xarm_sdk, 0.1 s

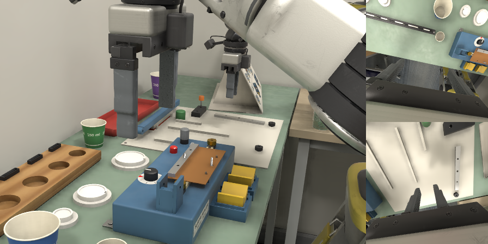R 353 -374 946, 0 1 -100, -4 -100 -1, 32. L 302 394 1112, 0 0 -100, 0 -100 0, 110. Base. Camera 122 837 1261, 28 -90 -32, -95 -31 4
right.set_servo_cartesian([353.0, -374.3, 946.2, -179.7, 0.1, -2.5])
right.set_gripper_position(250)
left.set_servo_cartesian([302.3, 393.5, 1112.2, 179.9, 0.0, 0.1])
left.set_gripper_position(850)
base.move(0.0, 0.0, 0.0)

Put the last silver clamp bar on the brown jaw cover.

right.set_servo_cartesian([349.6, -415.3, 934.1, -179.7, 0.2, -5.5])
left.set_servo_cartesian([302.6, 393.3, 1112.3, 179.9, 0.0, 0.1])
